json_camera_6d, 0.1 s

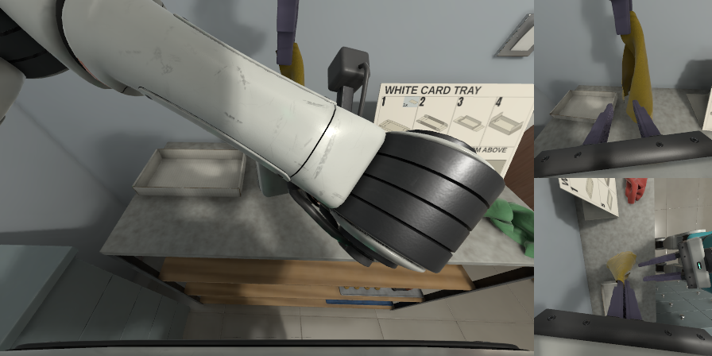R 30 -202 301, 0 66 75, -25 73 -64, 2. L 23 -53 350, -21 -25 95, 97 -18 16, 45. Base. Head 0 49. Camera 1353, 0 -66 -75
{"right": {"position": [0.030, -0.202, 0.301], "rotation": [0.968, 0.187, -0.165, -0.250, 0.725, -0.642], "gripper": 0.002}, "left": {"position": [0.023, -0.053, 0.350], "rotation": [-0.127, -0.952, -0.280, 0.970, -0.178, 0.165], "gripper": 0.045}, "base": [0.000, 0.000, 0.000], "head": [0.000, 0.848]}

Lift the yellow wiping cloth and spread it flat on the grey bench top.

{"right": {"position": [0.030, -0.203, 0.301], "rotation": [0.968, 0.188, -0.166, -0.250, 0.725, -0.641], "gripper": 0.000}, "left": {"position": [0.023, -0.053, 0.350], "rotation": [-0.127, -0.952, -0.280, 0.970, -0.178, 0.165], "gripper": 0.045}, "base": [0.000, 0.000, 0.000], "head": [0.003, 0.847]}
